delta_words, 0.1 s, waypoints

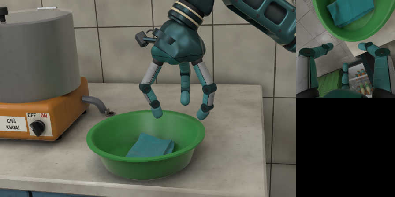R 44 282 725, 0 100 -1, 96 0 29, 74, tips 0 -45 152, 40 23 152, -39 23 152. Camera 449, -2 34 94, 100 7 0

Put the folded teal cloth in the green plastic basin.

done
